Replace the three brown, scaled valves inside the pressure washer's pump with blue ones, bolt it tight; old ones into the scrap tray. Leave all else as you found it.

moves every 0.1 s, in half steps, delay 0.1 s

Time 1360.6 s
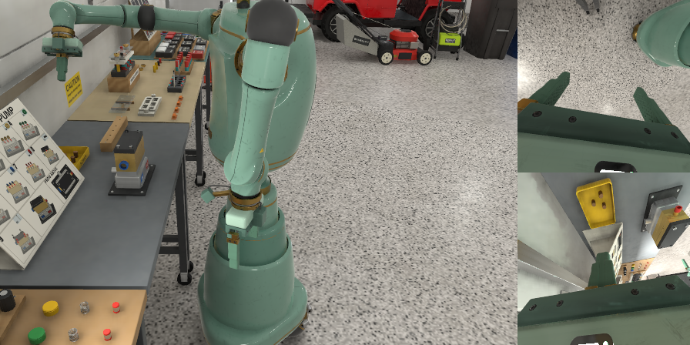C530 R348617589502585448600500504000e404579662 L499668446501600500534499594110e509541446

R502542500e493548505 L500542500e498542498
R500542500e493548505 L500542500e498542498
R500542500e493548505 L502542500e498542498
R502540500e493546507 L500540500e498540498
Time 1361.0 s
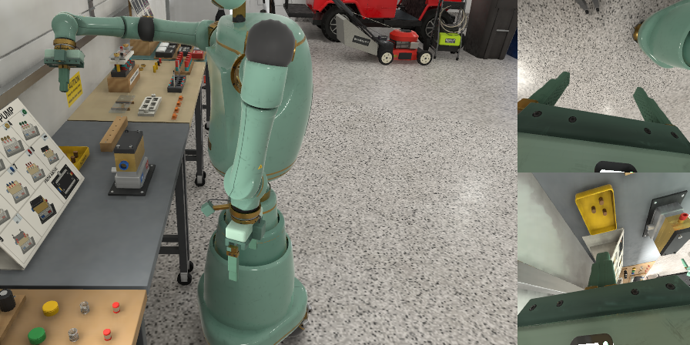C530 R348627589503585448600499504000e403589663 L499677446501600501534499594110e508550446

R502540502e493546507 L500540500e500540498
R500536502e493546507 L500538500e500540498
R502534500e493544505 L502536500e498536500
R502524500e493540507 L502528500e495526505
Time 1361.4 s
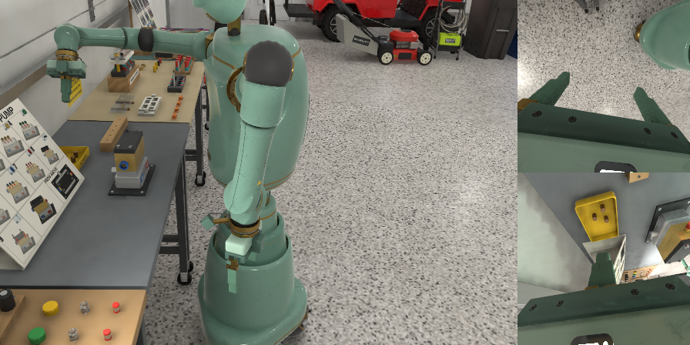C530 R348635590503585448600499504000e401600665 L499686446501600500534499594110e508559445

R502510502500500502500e495528505 L500514500500500502500e495514507
hold
hold
hold
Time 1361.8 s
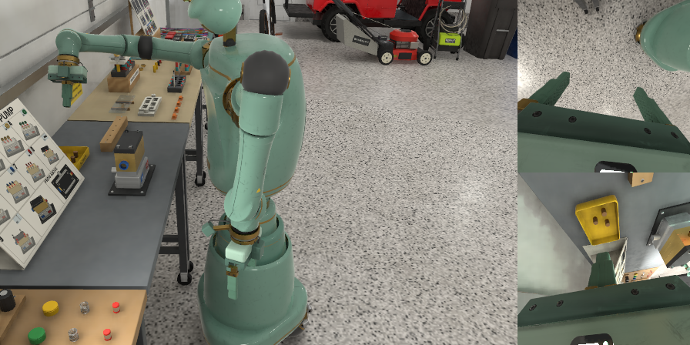C530 R348639590502585448600500503000e400606666 L499689446500600501535499594110e507563446

hold
hold
R502502512502500500540
R503502528504500501540 L502500502
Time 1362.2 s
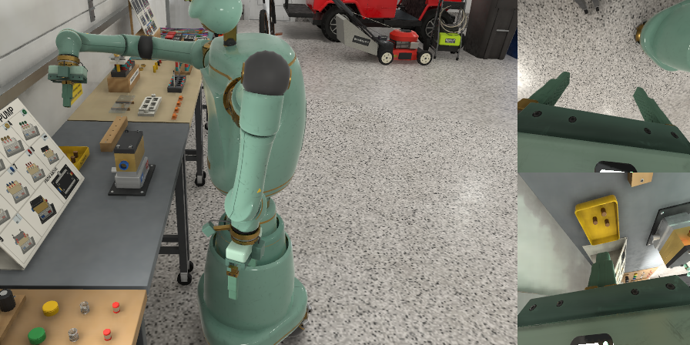C530 R348639590502585448600500504000e400606666 L499689446500600501534499594110e507563446

R504504552508500500540
R506508574510500500540
R504510585512500500540
R505512589514500499522
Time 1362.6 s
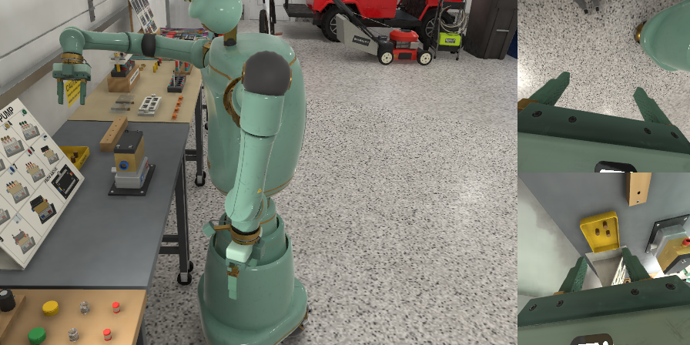C530 R349640600501588453600500503075e404605672 L499690446500600501534499594110e507563446

R505510589514500499500
R506508586514498501500
R508510586514498501500
R508512588514500499500
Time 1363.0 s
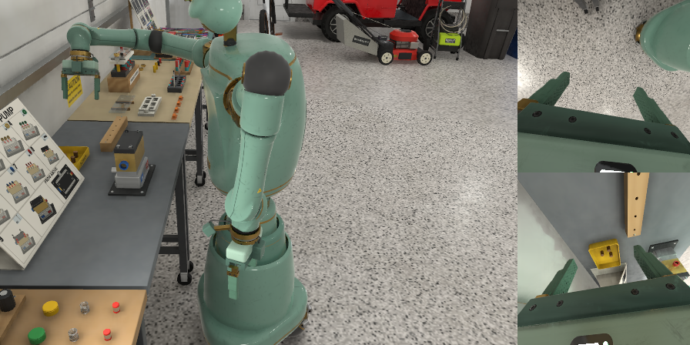C530 R350642619501592462600500504097e410603680 L499690446500600501534499594110e507563446

R508510588514502499500
R506510586516500501500
R507508588514500501500
R507508590514500499500
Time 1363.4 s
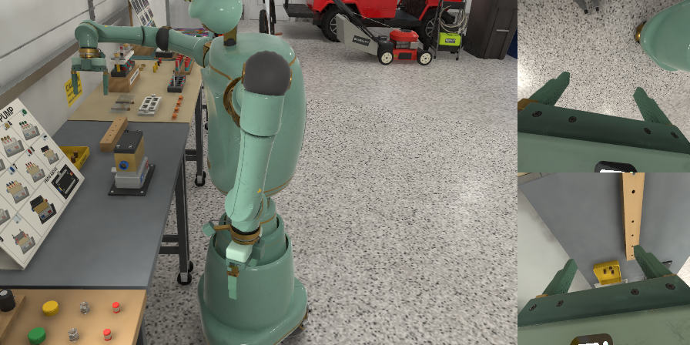C530 R352645639501596472600500504097e416601686 L499690446500600501534499594110e507563446

R505510589514500499500
R502512587514500501500
R504514585514500501500
R506516584514500499500
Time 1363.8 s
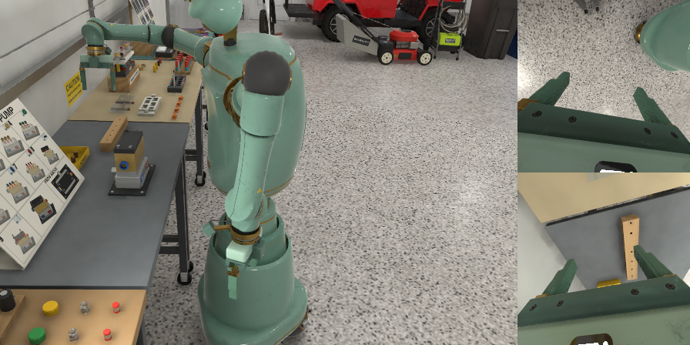C530 R353647658501598482600500504097e421601691 L499690446500600501534499594110e507563446

R506522584514500499500
R506526584512500500500
R505532580508500500500
R507536578508500500500
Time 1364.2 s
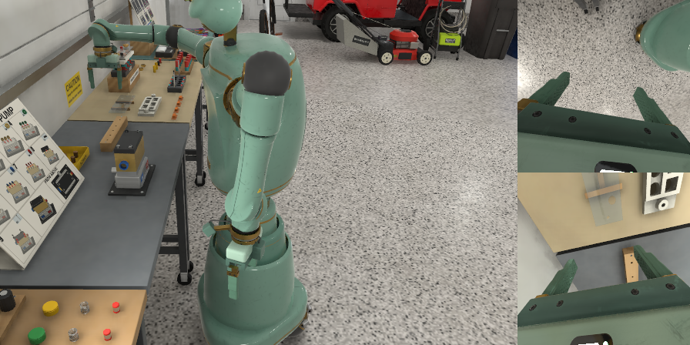C530 R354652677501600491600499504097e425601694 L499690446500600501534499594110e507563446

R506536574508500500500
R506538572508500500500
R505538570509500502500
R506534566509502502500
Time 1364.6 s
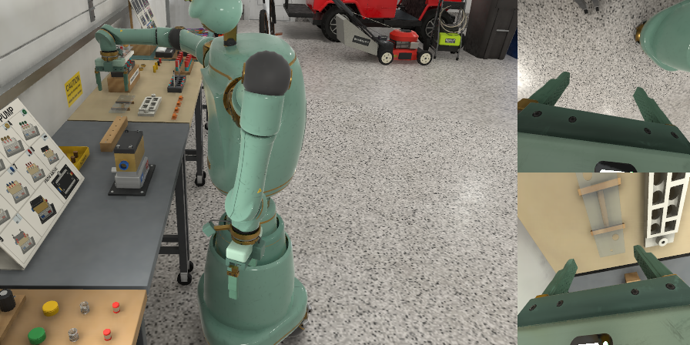C530 R355660694501600496600499504097e427603696 L499690446500600501534499594110e507563446

R506524552
R504516534
R501508516502500500500
hold
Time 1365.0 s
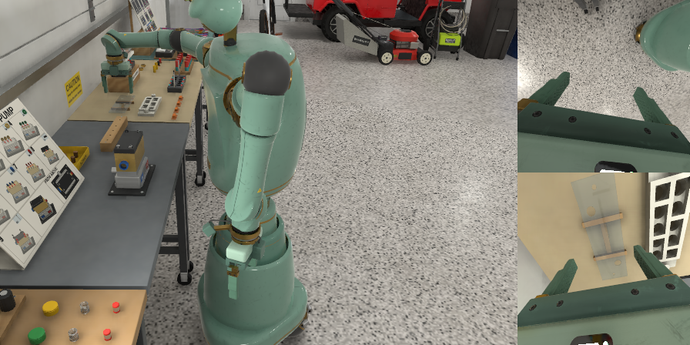C530 R356666705500600500600500503097e428605696 L499690446500600501534499594110e507563446

R500498500
hold
R502500500500500500489
R502504500
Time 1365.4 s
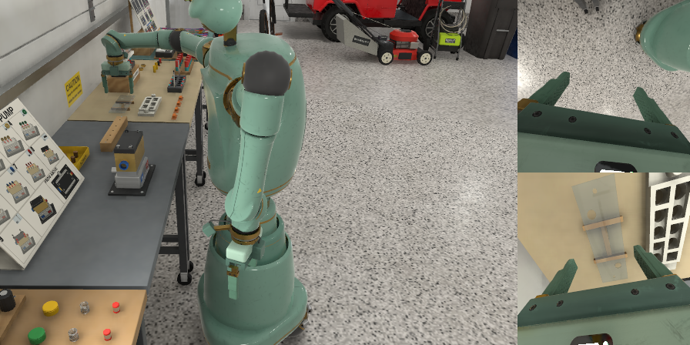C530 R356666706500600501600500503097e428605696 L499690446500600501534499594110e507563446

R502508502
R502510502
R502510502
R502510502
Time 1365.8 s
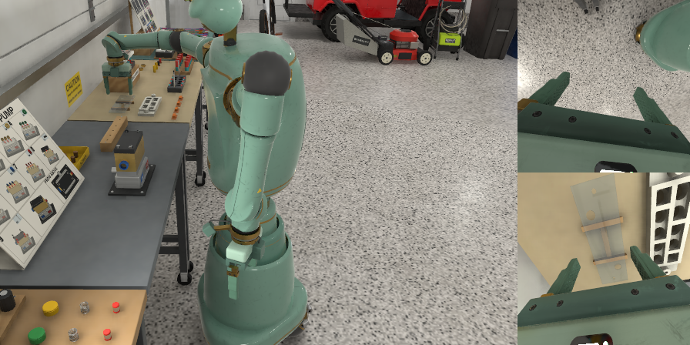C530 R357668706501600500600499503086e428605696 L499690446500600501534499594110e507563446

R504510499500500502500
R504510499
R502510502
R502510502
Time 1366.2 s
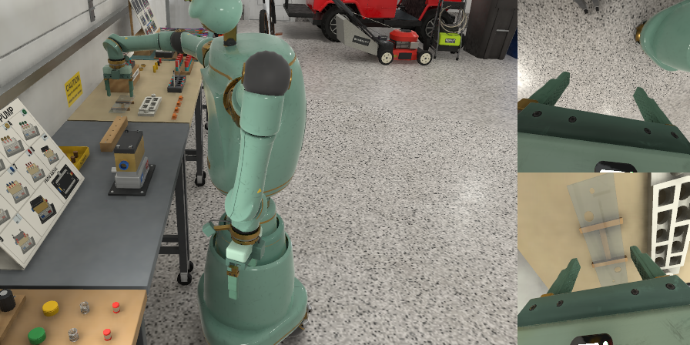C530 R357670706500600501600500503086e429606696 L499690446500600501534499594110e507563446

R502510502
R502510502
R504510501
R504510501
